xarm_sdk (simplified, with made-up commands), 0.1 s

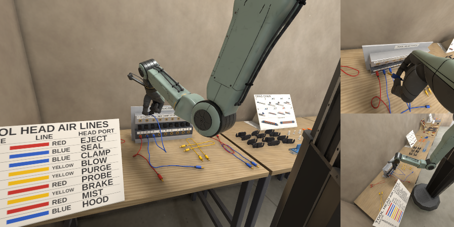R 529 -241 213, 18 17 -97, -3 -98 -18, 1, tips 22 42 128, 25 69 131, 8 54 76, -13 52 67. Base. Camera 103 386 491, 41 -85 -32, -89 -45 6
arm.set_servo_cartesian([529.1, -241.5, 213.4, -169.7, -10.0, -3.5])
arm.set_gripper_position(5)
arm.move_thumb(21.9, 41.7, 128.1)
arm.move_index(24.5, 69.0, 130.6)
arm.move_middle(8.2, 54.0, 76.0)
arm.move_ring(-13.5, 51.9, 67.5)
base.move(0.0, 0.0, 0.0)

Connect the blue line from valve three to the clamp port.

arm.set_servo_cartesian([537.1, -242.1, 204.0, -168.1, -10.0, -9.8])
arm.set_gripper_position(4)
arm.move_thumb(23.4, 47.4, 125.4)
arm.move_index(25.6, 63.0, 127.6)
arm.move_middle(8.3, 53.2, 76.7)
